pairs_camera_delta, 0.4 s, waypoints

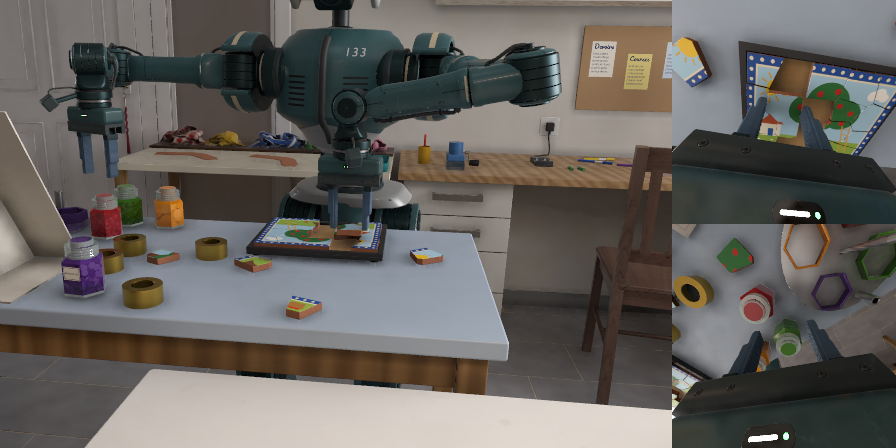R -466 -108 1180, -2 96 27, -86 -15 49, 61. L 25 -3 1094, -1 96 26, -98 -7 19, 48. Base. Camera 343, 2 -96 -27

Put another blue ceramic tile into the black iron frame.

R: position x=+0 y=-1 z=+0 rotation rx=+0.0 ry=-0.3 rz=-0.1 | L: position x=-2 y=-1 z=+8 rotation rx=+0.0 ry=+2.4 rz=+0.7 grip=-5 | base forward=+0 left=+0 turn_left=+0.0
